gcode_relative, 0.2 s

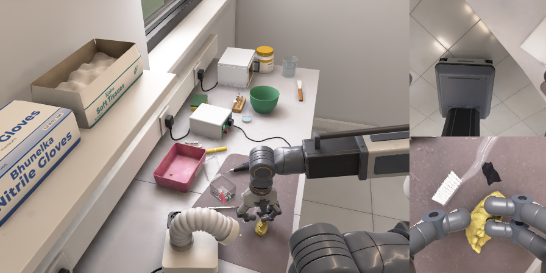R 456 -465 25, -8 -8 -99, -94 34 5, 11, tips 0 -15 130, 12 13 130, -12 13 130. L 665 -80 248, 0 0 -100, 0 -100 0, 126, tips 0 75 145, 12 -74 147, -12 -74 147. Camera 882 68 856, -35 -71 -61, -89 46 -3

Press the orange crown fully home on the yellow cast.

T1 G91 G1 X-0.1 Y0.6 Z0.1 A0.0 B0.0 C0.0 S11.3
T1 M100 (middle) 0.0 0.6 1.1
